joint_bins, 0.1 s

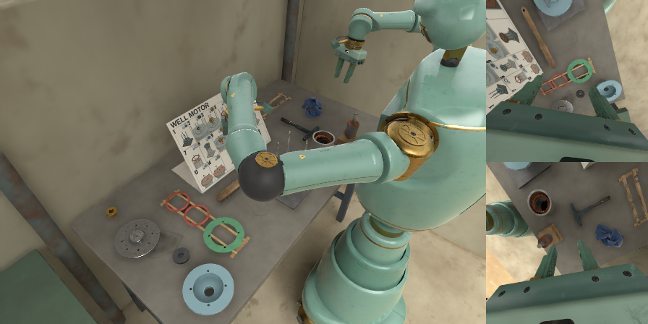R joints 91 72 -83 123 -117 102 -53, 386 -293 302, 6 16 -98, 95 -32 0, 40. L joints 106 61 -98 110 129 -108 131, 439 304 317, 4 0 -100, -74 67 -3, 89. Torso joints 409. Base. Camera 2 835 952, 44 -56 -70, -79 -61 -1

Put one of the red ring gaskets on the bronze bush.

128 128 128 128 128 128 128 93 125 129 127 124 127 132 134 207 128 128 128 128
